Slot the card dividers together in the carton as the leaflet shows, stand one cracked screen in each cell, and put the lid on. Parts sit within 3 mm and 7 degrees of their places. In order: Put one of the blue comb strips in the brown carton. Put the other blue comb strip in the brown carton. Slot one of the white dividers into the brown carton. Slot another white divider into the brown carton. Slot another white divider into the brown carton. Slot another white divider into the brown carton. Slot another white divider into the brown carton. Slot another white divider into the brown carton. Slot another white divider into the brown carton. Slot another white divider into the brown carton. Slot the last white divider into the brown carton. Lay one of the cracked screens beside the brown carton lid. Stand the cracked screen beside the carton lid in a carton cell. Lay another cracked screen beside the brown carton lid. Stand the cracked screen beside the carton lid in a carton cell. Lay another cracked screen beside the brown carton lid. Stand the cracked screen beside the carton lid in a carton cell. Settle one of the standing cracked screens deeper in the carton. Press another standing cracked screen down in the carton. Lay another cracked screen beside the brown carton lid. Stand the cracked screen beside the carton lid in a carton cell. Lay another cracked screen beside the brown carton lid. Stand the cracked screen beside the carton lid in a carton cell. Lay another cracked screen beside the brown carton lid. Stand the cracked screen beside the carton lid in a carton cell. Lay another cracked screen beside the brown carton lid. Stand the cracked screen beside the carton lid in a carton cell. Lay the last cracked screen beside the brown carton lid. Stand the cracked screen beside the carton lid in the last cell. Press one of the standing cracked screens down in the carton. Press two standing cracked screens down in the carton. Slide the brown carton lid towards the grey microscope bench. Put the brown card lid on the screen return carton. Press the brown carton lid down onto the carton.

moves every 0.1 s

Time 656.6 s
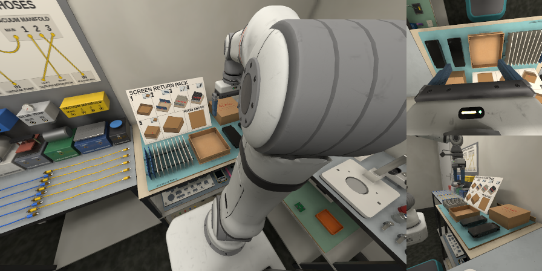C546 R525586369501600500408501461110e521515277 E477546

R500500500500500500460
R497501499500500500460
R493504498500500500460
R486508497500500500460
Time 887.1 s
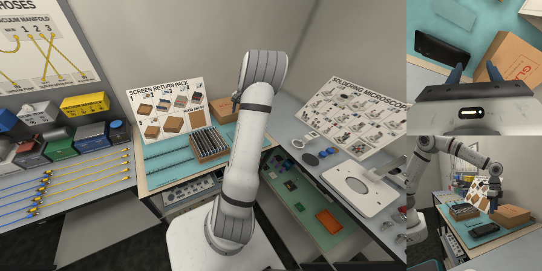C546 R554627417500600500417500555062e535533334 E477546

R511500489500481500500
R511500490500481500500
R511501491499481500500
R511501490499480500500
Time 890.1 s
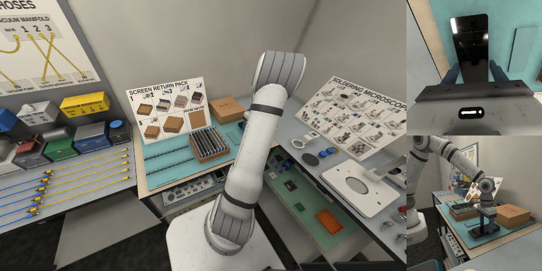C546 R571645403500600500408500461068e543534332 E477546

hold
R500500500500500500494
hold
R500500500500500500494
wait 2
R500497500
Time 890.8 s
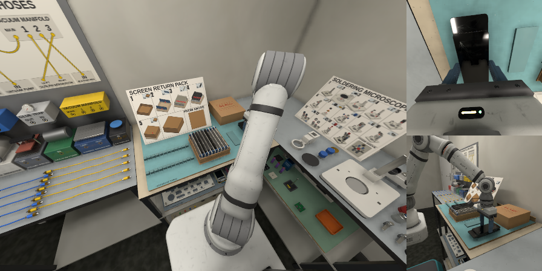C546 R571645403500600500408500461067e543534332 E477546

R500493500
R500490499
R500489499
R500490500
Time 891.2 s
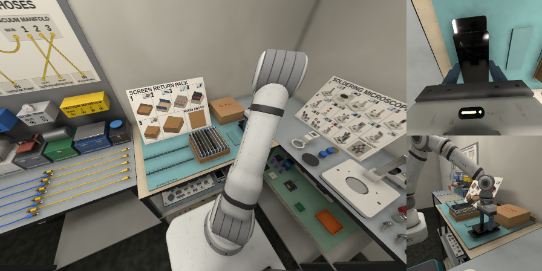C546 R571641403500600500408500461067e542532330 E477546

R500491500
R500495500
hold
hold
hold
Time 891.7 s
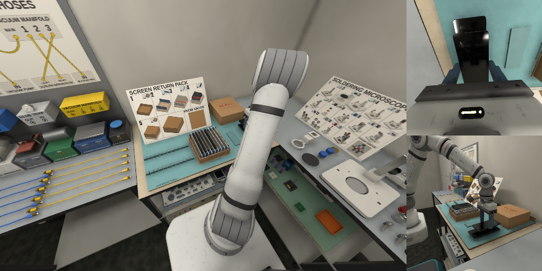C546 R571639403500600500408500461067e542532330 E477546

R500494500
R500487500
R500477500
R499472500
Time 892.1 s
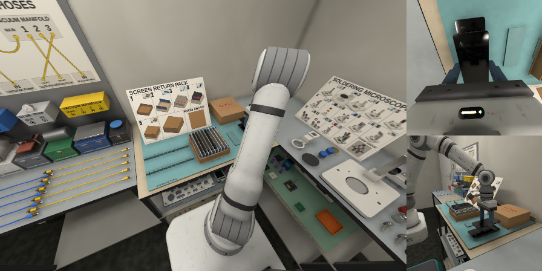C546 R571636403500600500408500461067e541531328 E477546

R498471502500503500500
R496476504500507500500
R493486507500513500500
R489495509500517500500
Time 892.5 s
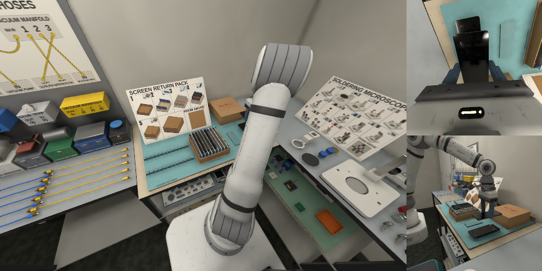C546 R569625404500600500404500471067e539529325 E477546

R488499510500519500500
R488500511500519500500
R489500510500519500500
R488500510500519500500
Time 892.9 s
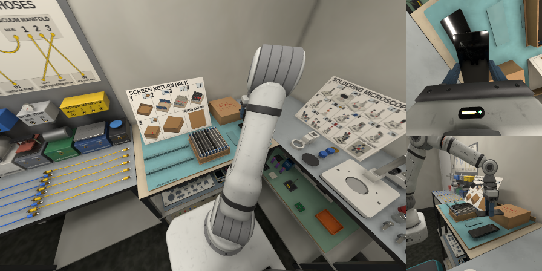C546 R564625409501600500400501497067e538530328 E477546

R488500511500519500500
R488500511500519500500
R488500511500519501500
R488499510501519501500
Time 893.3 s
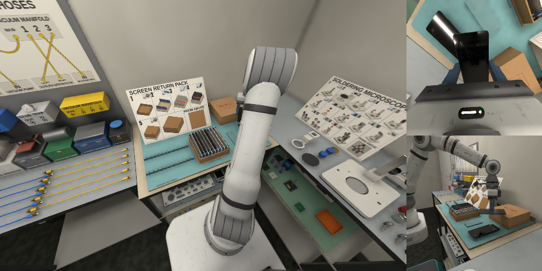C546 R559625412501600499402501521067e536531331 E477546

R488500510500519500500
R488500511500519500500
R488500511500519500500
R489500510500519500500
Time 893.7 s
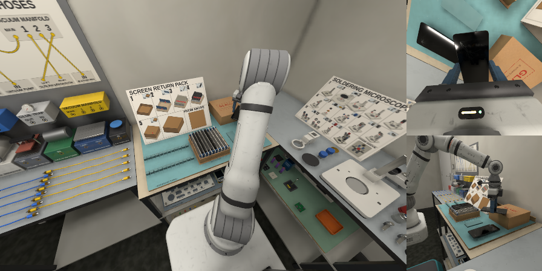C546 R554625417500600499414500550067e535533333 E477546

R488500510500519500500
R488500510500519500500
R489499510501519500500
R489499510501519500500
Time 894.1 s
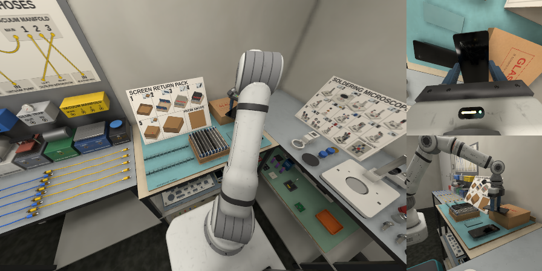C546 R549625421500600499428501569067e533535336 E477546

R488501510500519500500
R489501510500519500500
R490500509500516500500
R492500507500513500500
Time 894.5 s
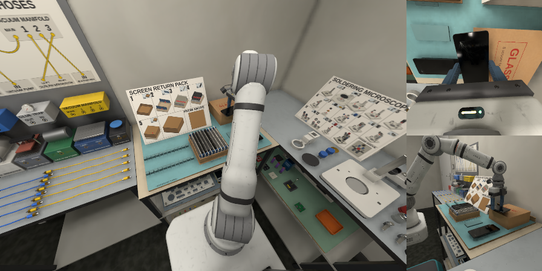C546 R544625426500600500451501587067e531537339 E477546

R494503505500510500500
R497507503500506500500
R498510501500503500500
R499511500
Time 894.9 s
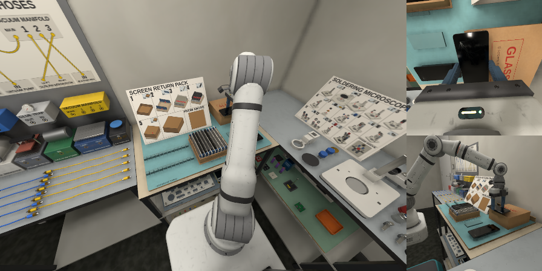C546 R542628427500600499461501592067e530538341 E477546

R500509500
R501506500
R500503500
R500501500
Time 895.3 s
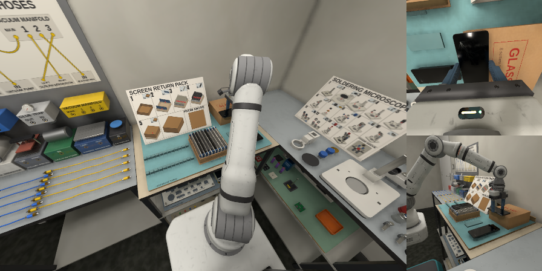C546 R542631427500600499461501592067e531539342 E477546

hold
hold
R500500500500500500514
R500500500500500500510
hold
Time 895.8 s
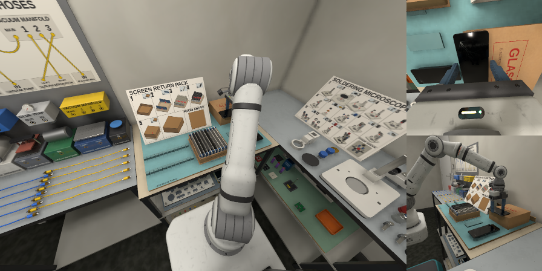C546 R542631427500600499461501592079e531539342 E477546

hold
hold
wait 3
R500497499502500501500
R500495499504500502500
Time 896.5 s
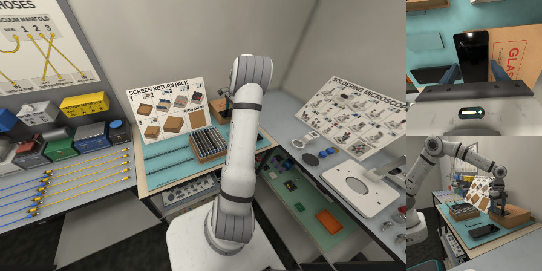C546 R542631427499600501461499592077e531538341 E477546

R501493498508500503500
R501493498511500505500
R501495496514500506500
R502497494516500507500
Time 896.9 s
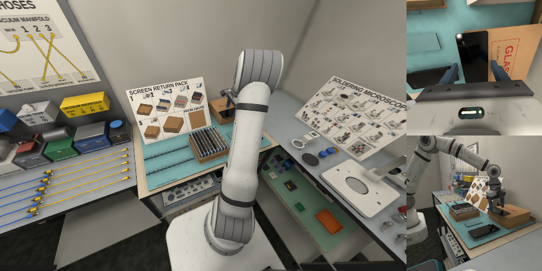C546 R543629427493599515461484591077e532533334 E477546

R502498494517500507500
R503497494517500507500
R502497494516500507500
R502498495516500507500
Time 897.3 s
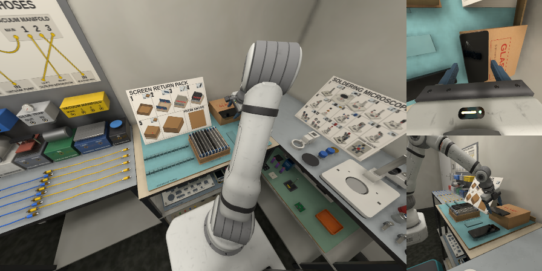C546 R544628424484591537464459584077e534527324 E477546

R502500495516500507500
R502501495517500507500
R502500495517500507500
R503500495517500507500
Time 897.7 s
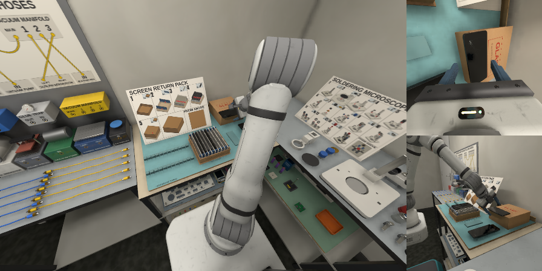C546 R545628422474576560470435570077e536525319 E477546

R502500496516500507500
R502501497517500507494
R501500498517500507500
R501501498517500507494
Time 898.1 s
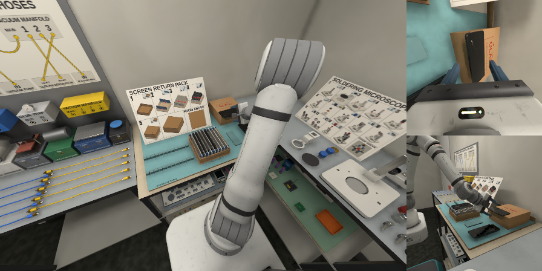C546 R545628420468560573477420555071e539526319 E477546

R501500498517500507494
R501501498517500507500
R502501499517500507494
R501500500517500507500
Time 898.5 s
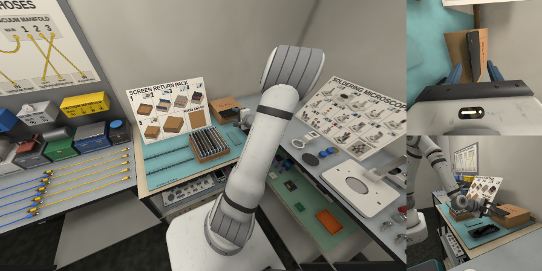C546 R546629419463538585485407535059e545529324 E477546

R500500500516500507494
R500500500515500506500
R499501501512500505494
R499501502508500504500
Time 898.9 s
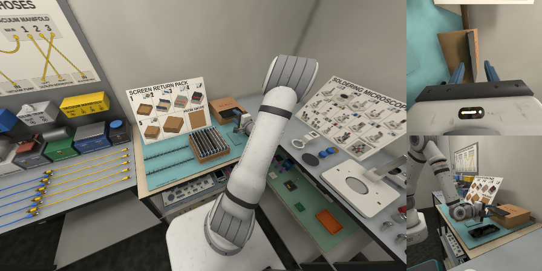C546 R546629420461515591495401513047e550536332 E477546

R498501505504499502494
R497501507
R497500506501500500494
hold
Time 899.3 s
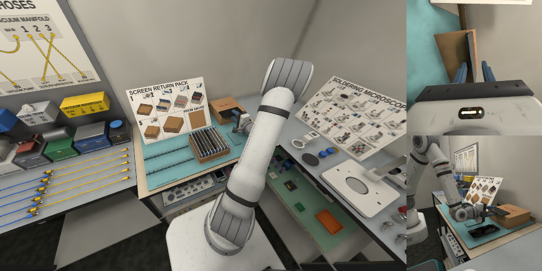C546 R545630422461512591496401511035e551538335 E477546

hold
hold
R500500500500500500494
hold
R500500500500500500494
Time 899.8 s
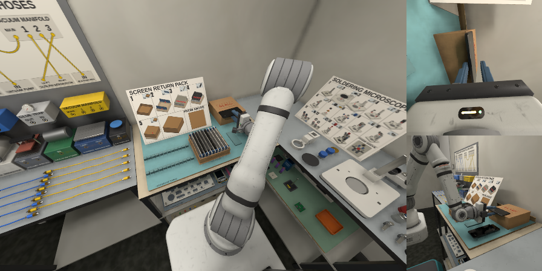C546 R545629422461511591496401510029e551538335 E477546

hold
R500500500500500500494
hold
R500500500500500500494
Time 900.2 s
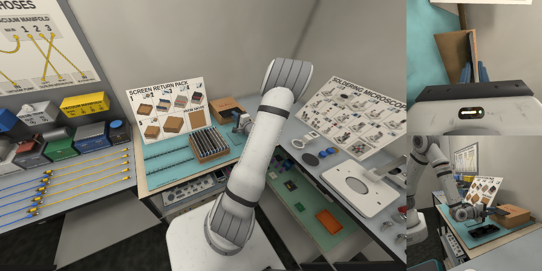C546 R545629422461511591496401511017e551538335 E477546

hold
R500500500500500500497
hold
R500499500500500500497
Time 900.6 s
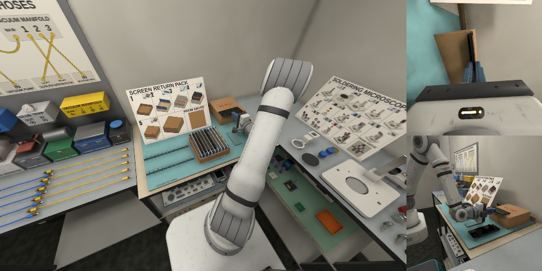C546 R545630422461511591496401511006e551538335 E477546

hold
hold
R500500499500500500504
hold
hold
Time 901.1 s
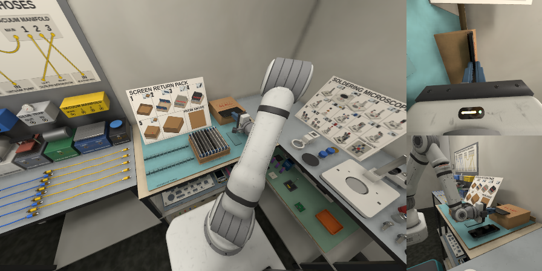C546 R545630422461512591496401511006e551538335 E477546

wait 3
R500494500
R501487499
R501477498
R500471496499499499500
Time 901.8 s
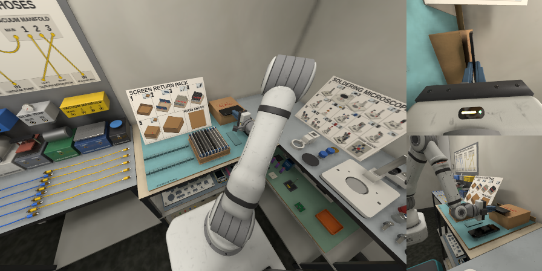C546 R545625421461512591496401511006e549535331 E477546

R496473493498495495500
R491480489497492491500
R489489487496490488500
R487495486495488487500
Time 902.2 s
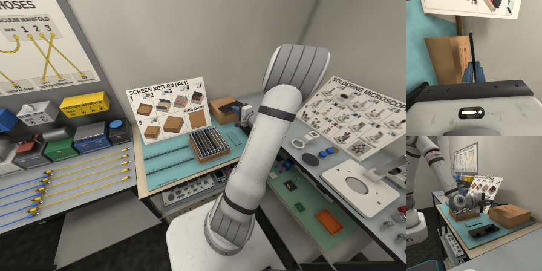C546 R543617418455518588486402513006e545528321 E477546

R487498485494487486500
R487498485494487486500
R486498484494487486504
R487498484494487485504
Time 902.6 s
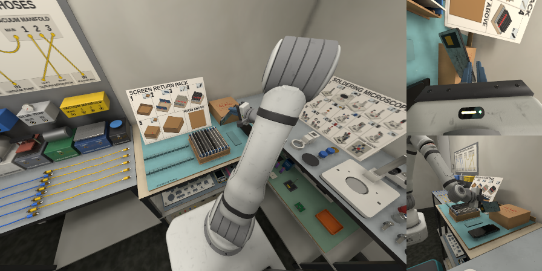C546 R538616412446535577464408516010e541524314 E477546

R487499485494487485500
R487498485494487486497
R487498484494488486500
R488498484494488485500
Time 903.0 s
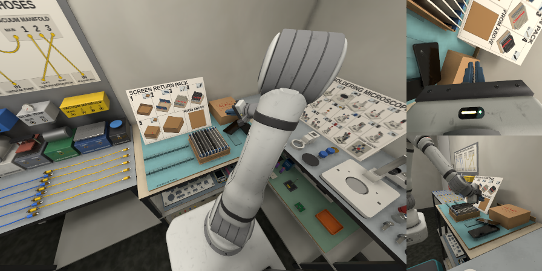C546 R532615405442554561441421515003e536521307 E477546

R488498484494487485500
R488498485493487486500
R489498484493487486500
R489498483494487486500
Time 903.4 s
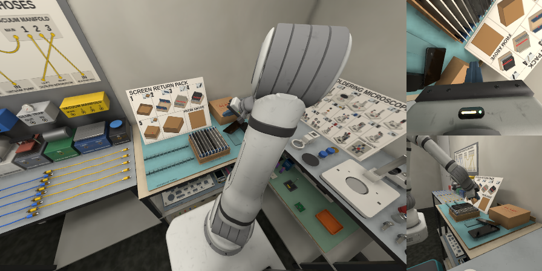C546 R527614399445569547426434510000e531518302 E477546

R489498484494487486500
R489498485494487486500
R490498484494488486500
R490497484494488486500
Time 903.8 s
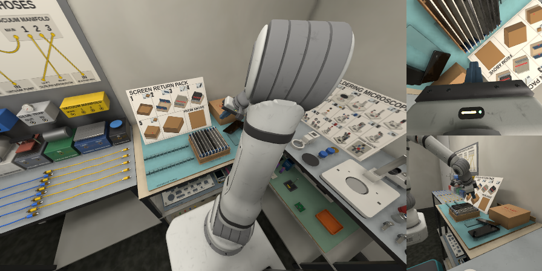C546 R523613391455584530412453498000e527517297 E477546

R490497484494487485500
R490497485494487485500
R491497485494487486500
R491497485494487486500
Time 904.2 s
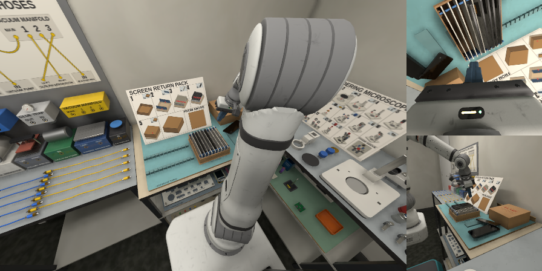C546 R519612386468593517406470487000e524516294 E477546

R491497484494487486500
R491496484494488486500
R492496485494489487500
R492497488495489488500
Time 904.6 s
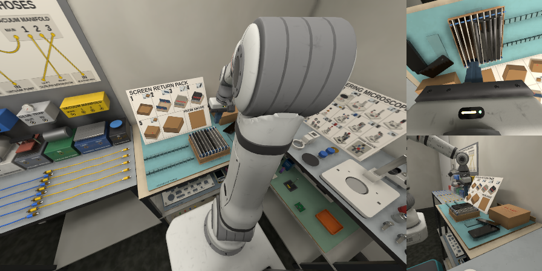C546 R516611380485599505405487471000e522516292 E477546

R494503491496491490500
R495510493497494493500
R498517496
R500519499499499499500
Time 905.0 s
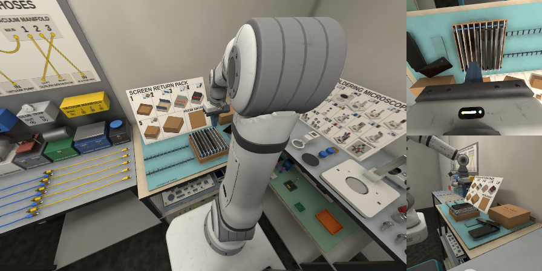C546 R514613376497600499408497461000e520516293 E477546

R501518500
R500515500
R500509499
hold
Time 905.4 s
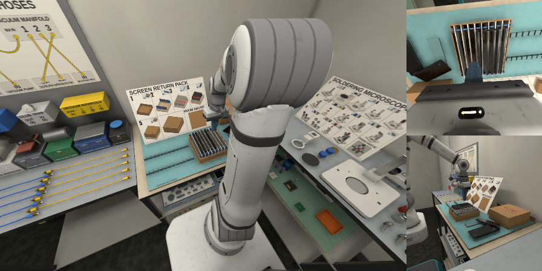C546 R514620376498600499408497461000e520517296 E477546

hold
hold
R504500504500500500540
R510500508500500500540
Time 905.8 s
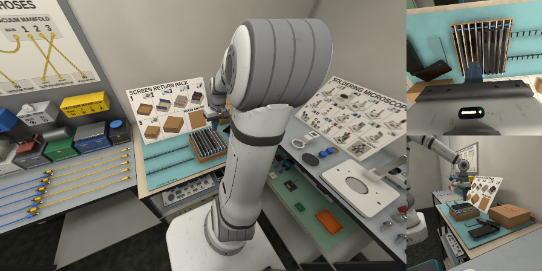C546 R515620377498600499408497461000e520517296 E477546

R518501514500500500540
R524502519500501500540
R531504525500504500540
R534504527500508500540
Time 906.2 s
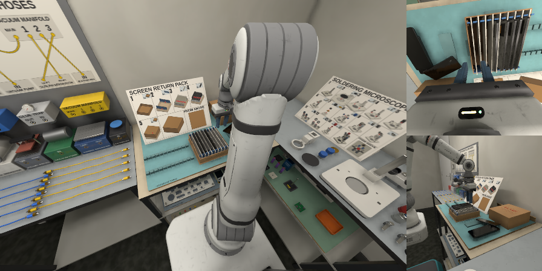C546 R524621384497600499407497463031e522518303 E477546

R528503523500513499540
R518502517500517499537
R512502512500519499500
R511501511500519499500
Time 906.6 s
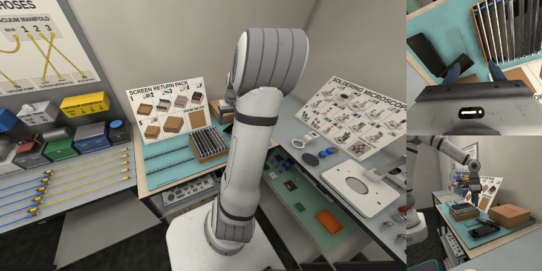C546 R532622392498600499401497484067e525521311 E477546

R510501511500519499500
R510501511500519499500
R510502512500519499500
R511501512501519499500
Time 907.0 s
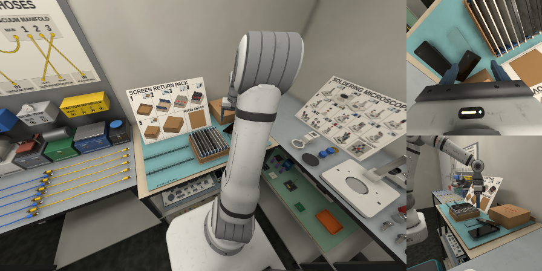C546 R537623397499600499401499515077e526522315 E477546

R510501511501519499500
R511502511500519500500
R511502511500519500500
R512502512500519499500
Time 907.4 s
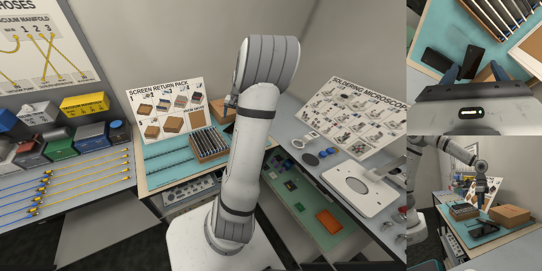C546 R541623401499600499408499538077e528524319 E477546

R511502511500518499500
R510502511500518499500
R509502510500518500500
R509501509500517500500
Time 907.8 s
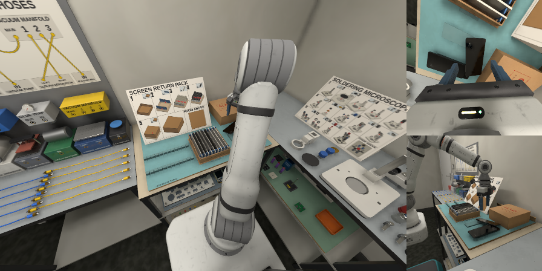C546 R545624406500600499423500563077e530526323 E477546

R508506508500513500500
R505511507500509499500
R502513505500505499500
R500512503
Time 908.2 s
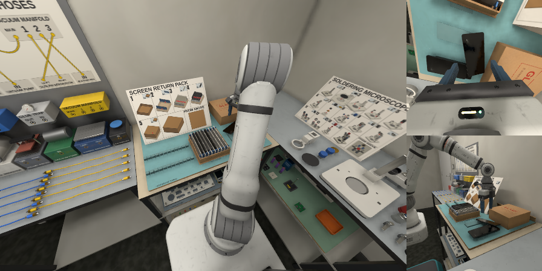C546 R547628408500600499430501572077e531528327 E477546

R500508501
hold
hold
hold
R500505501
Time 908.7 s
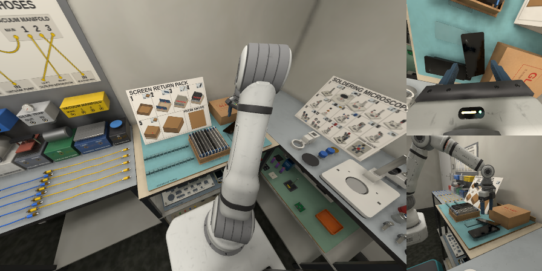C546 R547630409500600499430501572077e531529328 E477546

R501512501
R501519501
R501522501
R500523500
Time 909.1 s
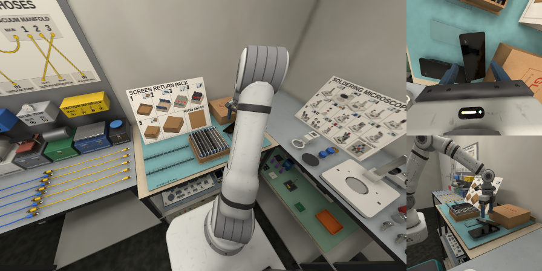C546 R547637409500600499430501572077e532531331 E477546

R500523500
R500522500
R500519500
R500515500
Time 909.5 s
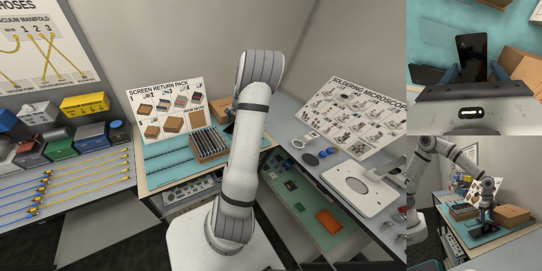C546 R547646409500600499430501572077e533534335 E477546

R500510500
R500508500
R500507499
hold
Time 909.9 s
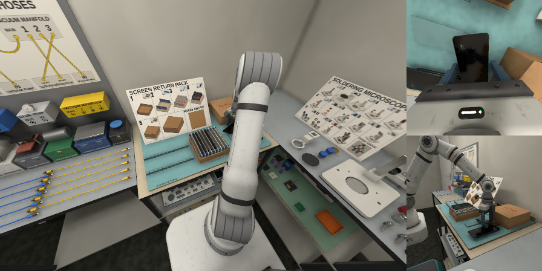C546 R547650409500600499430501572077e533535337 E477546

R500501500
R500500500500501500500
hold
hold
